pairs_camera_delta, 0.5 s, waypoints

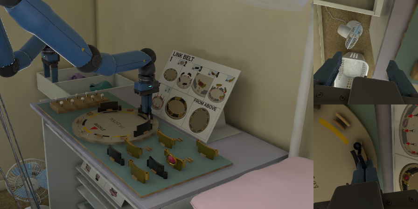R -43 19 1666, -1 94 35, 82 -19 54, 7. L -518 -132 1929, -2 94 34, 57 30 -77, 94. Base. Camera 648, 2 -94 -34

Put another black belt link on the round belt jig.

R: position x=+0 y=+4 z=+1 rotation rx=-0.2 ry=-0.1 rz=+0.1 grip=-7 | L: position x=+0 y=+0 z=+0 | base forward=+0 left=+0 turn_left=+0.0
